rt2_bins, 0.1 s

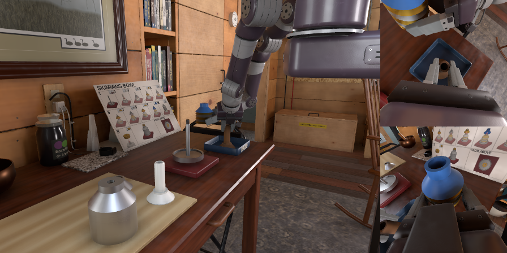R 547 -264 861, 66 65 -37, 71 -71 0, 79. L 416 -209 851, 31 -54 -79, -87 -50 0, 25. Base. Camera 12 752 1103, 50 -83 -23, -86 -52 -1

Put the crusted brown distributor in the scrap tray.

0 128 128 128 128 128 128 71 128 127 128 128 128 128 103 128 128 128
